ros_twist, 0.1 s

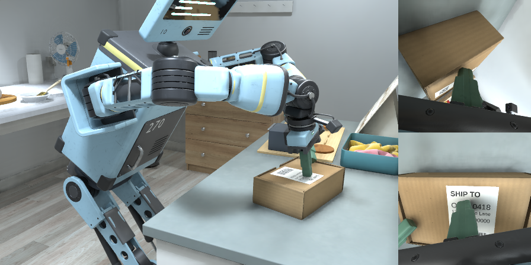R 613 -129 85, 14 15 -98, -7 -99 -16, 0. L 603 -16 84, 40 -77 -49, 67 -11 73, 0. Base. Camera 780 -1100 447, -42 87 -27, 90 44 1

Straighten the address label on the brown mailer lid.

right_twist: {linear: {x: -0.041, y: 0.002, z: -0.001}, angular: {x: -0.19, y: 0.02, z: 0.00}}
right_gripper: {position: 0.004}
left_twist: {linear: {x: 0.000, y: 0.000, z: 0.000}, angular: {x: 0.00, y: 0.00, z: 0.00}}
left_gripper: {position: 0.002}
cmd_vel: {linear: {x: 0.000, y: 0.000}, angular: {z: 0.00}}
